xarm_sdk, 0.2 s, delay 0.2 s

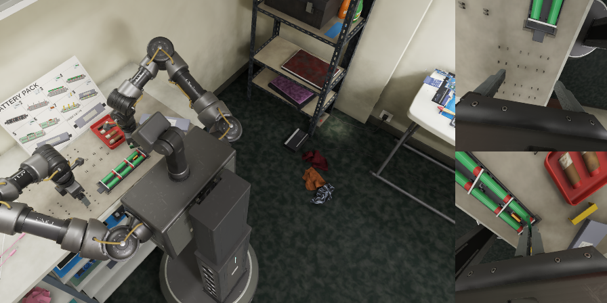R 444 -99 942, 0 -1 -100, 84 -55 1, 5. L 437 215 954, 0 0 -100, -100 3 0, 100. Base. Camera -391 322 2172, 33 -43 -84, -79 -61 0
right.set_servo_cartesian([444.1, -99.2, 941.7, 179.6, 0.2, 56.7])
right.set_gripper_position(37)
left.set_servo_cartesian([436.5, 215.0, 954.4, -179.8, 0.1, -92.0])
left.set_gripper_position(775)
base.move(0.0, 0.0, 0.0)

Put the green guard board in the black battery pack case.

right.set_servo_cartesian([435.9, -40.6, 941.2, 179.7, -0.2, 74.3])
right.set_gripper_position(1)
left.set_servo_cartesian([436.6, 215.0, 954.3, -179.8, 0.1, -91.9])
base.move(0.2, 0.0, 0.0)
